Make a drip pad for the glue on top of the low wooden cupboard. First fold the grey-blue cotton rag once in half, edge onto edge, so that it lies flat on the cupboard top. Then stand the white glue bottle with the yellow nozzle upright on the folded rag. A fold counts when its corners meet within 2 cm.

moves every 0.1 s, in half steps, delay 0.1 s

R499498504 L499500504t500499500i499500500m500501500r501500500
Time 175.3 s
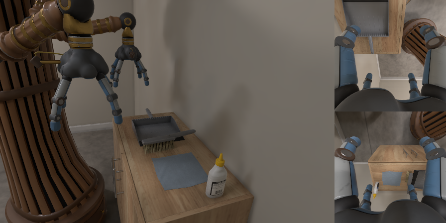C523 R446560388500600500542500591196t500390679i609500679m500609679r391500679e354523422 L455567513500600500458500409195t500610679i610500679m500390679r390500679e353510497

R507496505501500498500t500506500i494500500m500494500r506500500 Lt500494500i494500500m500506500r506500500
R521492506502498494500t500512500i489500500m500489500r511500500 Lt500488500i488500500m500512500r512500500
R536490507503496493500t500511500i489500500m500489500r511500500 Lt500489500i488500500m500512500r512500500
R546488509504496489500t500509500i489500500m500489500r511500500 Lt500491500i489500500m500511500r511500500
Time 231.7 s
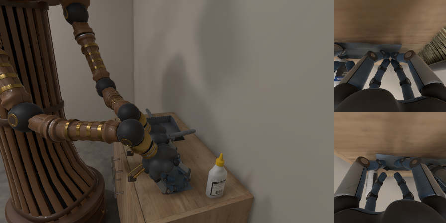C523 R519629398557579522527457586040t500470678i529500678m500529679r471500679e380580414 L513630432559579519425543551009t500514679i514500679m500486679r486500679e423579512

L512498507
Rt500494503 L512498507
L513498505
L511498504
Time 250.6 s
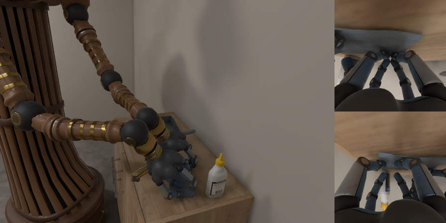C523 R524629390560579510543457579039t500472678i529500679m500530679r470500679e382578415 L533631422563577511435545561009t500514679i514500679m500486679r486500679e433567503

R499502504 L501502520
Rt500497502 L501500520
L501500520
Rt500496502 L501500520i500501500
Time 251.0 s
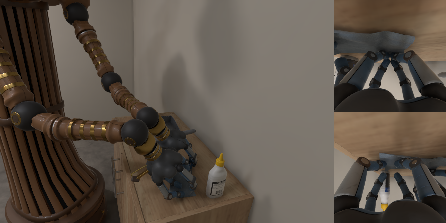C523 R525629390560579510543457579038t500472678i529501679m500530679r470500679e382578415 L533631425563577510435545561008t500513678i514499679m500486679r486500679e433570506

Rt500496502i501499500 L501500520t500502501
Rt500495502 L501500520i500502500
Ri501499500 L503500520
L503500520
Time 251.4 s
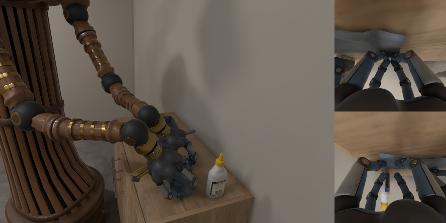C523 R525629390560579510543457579038t500472678i530501679m500530679r470500679e382578415 L533631428563577510435545561008t500513678i514499679m500486679r486500679e432572509

Rt500494503i501498501 L501502520t500503502
L499502519
Rt500494503 L502498518
L501488513i501502500
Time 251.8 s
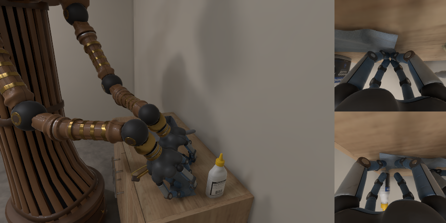C523 R525629390560579510543457579039t500472679i530500679m500530679r470500679e382578415 L534631432563577510435545561007t500513678i514500679m500486679r486500679e431574512

Rt500494502 L497476507
L492466499t500499500i501500500
Rt500493502 L484468492t500499499i500499500
Rt500493503 L470476478t500498499
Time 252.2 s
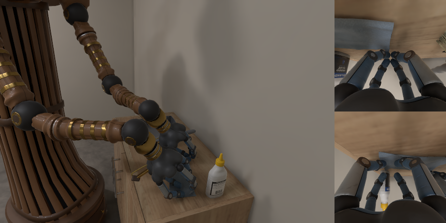C523 R525629390560579510543457579039t500471679i530500679m500530679r470500679e382578415 L533627433563577510435545561010t500516680i514501679m500486679r486500679e431575514

L461484468t500499499
Ri501500500 L464486471
L472490479
L485496490
